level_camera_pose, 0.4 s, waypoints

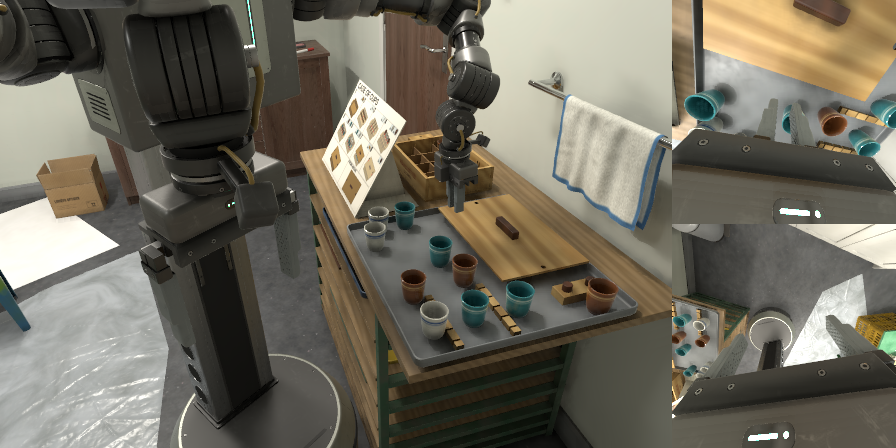R -107 287 347, 0 100 0, -70 0 -72, 110. L 243 584 994, 7 100 1, 33 -2 -95, 18. Base. Camera 718, -3 53 85, 100 7 0
R473572337500600500430500428110 L561646498507600501533498405018 B500500500

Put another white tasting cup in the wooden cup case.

L544647461508600498565493425022
